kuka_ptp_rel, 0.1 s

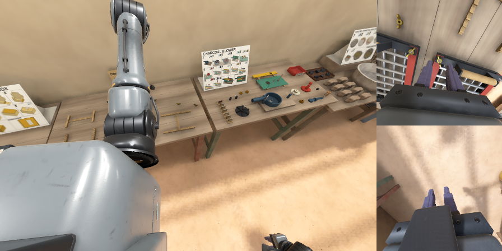R joints 59 11 -79 43 -69 -24 115, 554 -130 771, 0 0 -100, 0 -100 0, 24. L joints 0 116 -113 101 22 15 -76, -82 679 921, 1 1 -100, 32 -95 0, 34. Torso joints 487. Base. Head 85 58. Camera 166 69 1606, 5 53 -85, 100 -9 0

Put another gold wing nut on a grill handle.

L: PTP_REL {A1 0.70, A2 0.16, A3 -0.09, A4 -0.38, A5 -0.63, A6 0.46, A7 3.45}
